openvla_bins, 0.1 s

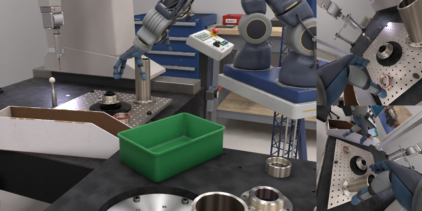R -1 -221 1384, 1 95 32, -93 13 -34, 81, tips 13 -10 103, 18 89 104, 3 89 105, -11 90 102. L -94 -102 1227, 1 95 32, 92 11 -37, 81, tips 13 8 104, 18 -87 105, 3 -87 105, -10 -88 102. Camera 481, -1 -95 -32

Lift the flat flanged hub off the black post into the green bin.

128 128 128 128 128 128 255 128 128 128 128 128 128 128 128 128 128 128 128 117 127 143 128 137 131 255 128 128 128 128 128 128 128 128 128 128 128 128
